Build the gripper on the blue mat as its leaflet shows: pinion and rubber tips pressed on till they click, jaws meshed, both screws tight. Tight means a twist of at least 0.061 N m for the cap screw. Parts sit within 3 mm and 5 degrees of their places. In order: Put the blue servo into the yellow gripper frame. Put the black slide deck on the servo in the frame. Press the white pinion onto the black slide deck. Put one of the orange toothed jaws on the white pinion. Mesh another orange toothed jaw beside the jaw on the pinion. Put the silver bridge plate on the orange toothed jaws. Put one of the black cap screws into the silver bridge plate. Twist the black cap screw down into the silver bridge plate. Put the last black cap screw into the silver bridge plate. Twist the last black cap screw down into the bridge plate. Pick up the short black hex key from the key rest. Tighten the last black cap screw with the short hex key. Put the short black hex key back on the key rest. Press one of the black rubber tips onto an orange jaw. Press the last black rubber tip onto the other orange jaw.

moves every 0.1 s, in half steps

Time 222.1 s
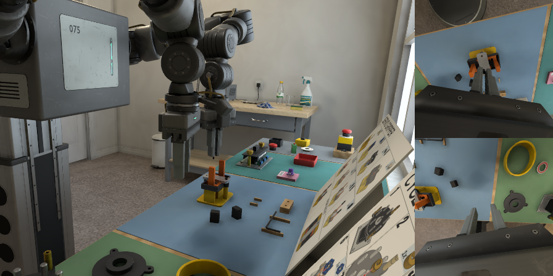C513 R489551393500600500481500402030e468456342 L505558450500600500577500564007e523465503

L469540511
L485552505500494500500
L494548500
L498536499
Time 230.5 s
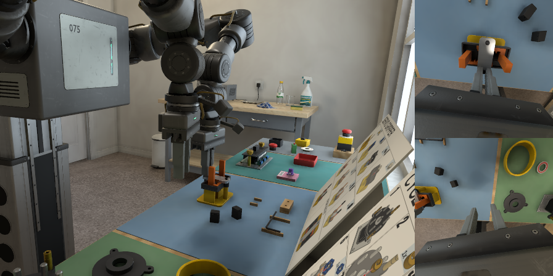C513 R489551393500600500481500402030e468456342 L503572451500600500439500421007e522467497

L500504500500614500500
L500504500500614500500
L500504500500614500500e496488490
L500504500500616500500
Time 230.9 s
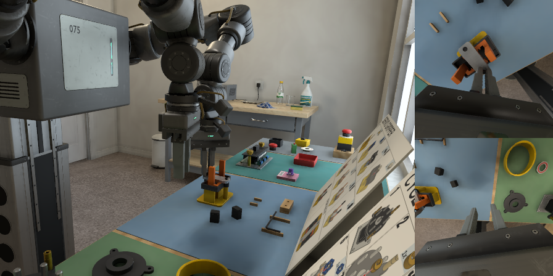C513 R489551393500600500481500402030e468456342 L502572451500600500401500484007e521464496

L500504500502616501500
L500504500502616501500
L500504500500614500500
L500504500500614500500e504510506
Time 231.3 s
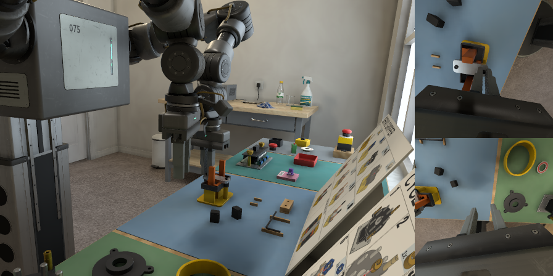C513 R489551393500600500481500402030e468456342 L502572451500600500417500556007e520462494

L500504500500616500500
L500504500500616500500
L499504502499614502500e495490491
L497504501500612500500
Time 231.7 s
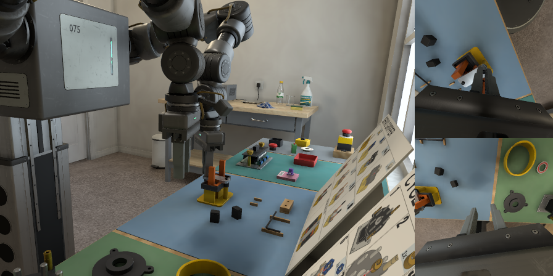C513 R489551393500600500481500402030e468456342 L502572452500600500478500597007e521462495

L497504501500594500500
L498504499502570501500
L500504500502540501500
L498504499500518500500
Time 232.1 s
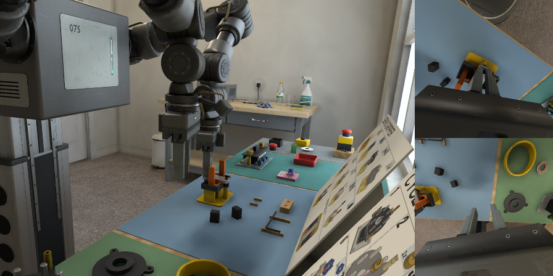C513 R489551393500600500481500402030e468456342 L502572452500600500518500598007e520460493

hold
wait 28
L499508502
L499514502
hold
